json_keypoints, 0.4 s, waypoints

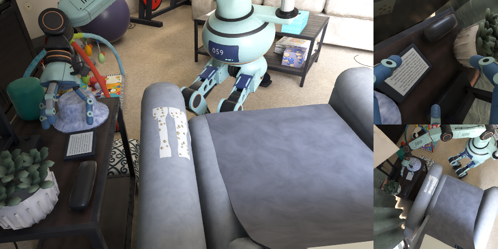R 793 -87 615, 52 42 -75, 83 -44 33, 115, tips 0 -66 146, 57 33 146, -57 33 146. Camera 1088 493 1025, -66 -44 -61, -54 84 -3
{"arm": {"points": [731.0, -136.7, 704.8, 737.3, -56.8, 592.8, 849.7, -116.8, 637.8], "thumb": [0.0, -65.8, 146.4], "index": [56.8, 32.6, 146.5], "middle": [-56.7, 32.6, 146.5]}}

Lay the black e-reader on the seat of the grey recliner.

{"arm": {"points": [728.7, -115.6, 664.2, 728.6, -37.8, 550.5, 844.8, -91.9, 593.9], "thumb": [0.0, -65.9, 146.1], "index": [57.1, 32.7, 146.4], "middle": [-57.1, 32.7, 146.4]}}
